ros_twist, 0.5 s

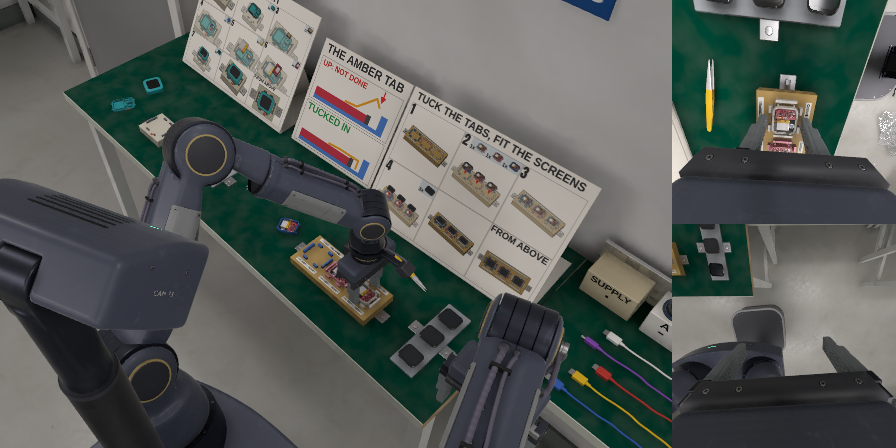R 302 -255 283, 0 0 -100, 0 -100 0, 110. L 492 93 41, 0 0 -100, -100 8 0, 48. Camera -81 -337 1085, 48 43 -76, 66 -75 0

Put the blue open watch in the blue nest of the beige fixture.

right_twist: {linear: {x: 0.000, y: 0.000, z: 0.000}, angular: {x: 0.00, y: 0.00, z: 0.00}}
right_gripper: {position: 0.110}
left_twist: {linear: {x: 0.019, y: 0.142, z: 0.030}, angular: {x: 0.01, y: 0.01, z: 0.29}}
left_gripper: {position: 0.048}
